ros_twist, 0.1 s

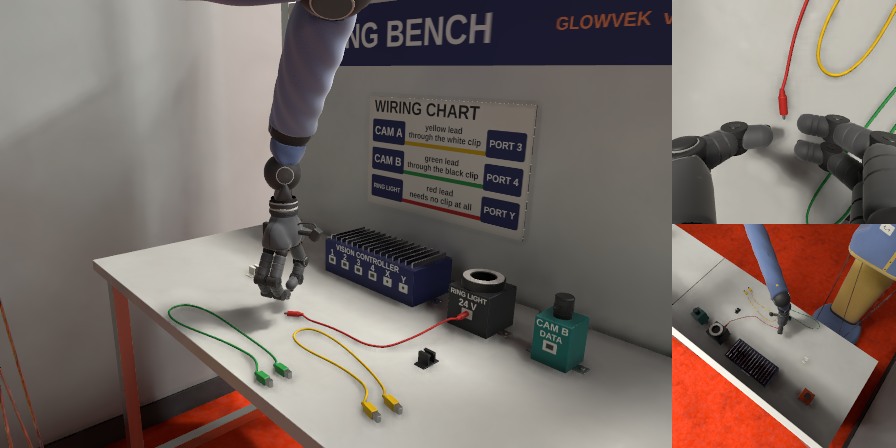R 654 -270 55, 0 0 -100, -92 -39 0, 22, tips 0 -23 159, 15 22 160, -15 22 160. Base. Camera 36 -1150 518, 63 73 -28, 76 -65 1

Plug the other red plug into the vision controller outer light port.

twist: {linear: {x: 0.011, y: -0.033, z: -0.034}, angular: {x: -0.14, y: -0.09, z: 0.09}}
gripper: {position: 0.022}
thumb: {thumb_x: 0.000, thumb_y: 0.000, thumb_z: 0.000}
index: {index_x: 0.000, index_y: 0.000, index_z: 0.000}
middle: {middle_x: 0.000, middle_y: 0.000, middle_z: 0.000}
cmd_vel: {linear: {x: 0.000, y: 0.000}, angular: {z: 0.00}}
